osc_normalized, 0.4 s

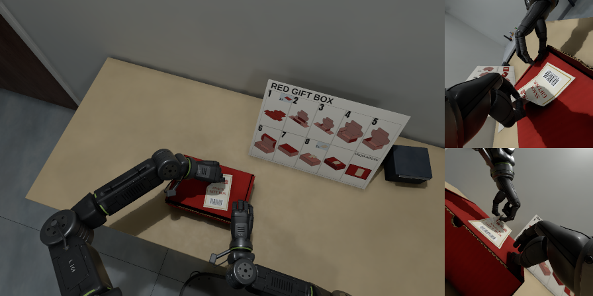R 418 41 90, 63 11 -76, 75 12 64, 10, tips 13 31 103, 18 53 105, 3 53 105, -10 54 102, -23 55 92. L 499 123 102, 27 -20 -94, 0 98 -21, 0, tips 14 -34 90, 16 -42 92, 5 -38 53, -9 -36 47, -18 -35 43. Base. Camera 219 43 1027, 38 8 -92, 21 -98 0

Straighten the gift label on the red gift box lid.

[0.001, -0.001, 0.008, 0.000, 0.000, 0.000, -0.16, 0.001, 0.008, 0.002, 0.000, 0.000, 0.000, 0.000, 0.000, 0.000, 0.000, 0.000, 0.000, 0.000, 0.000, 0.000, -0.038, -0.003, 0.051, -0.002, -0.085, -0.010, 0.99, 0.000, 0.000, 0.000, 0.000, 0.000, 0.000, 0.000, 0.000, 0.000, 0.000, 0.000, 0.000, 0.000, 0.000, 0.000, 0.000, 0.000, 0.000]
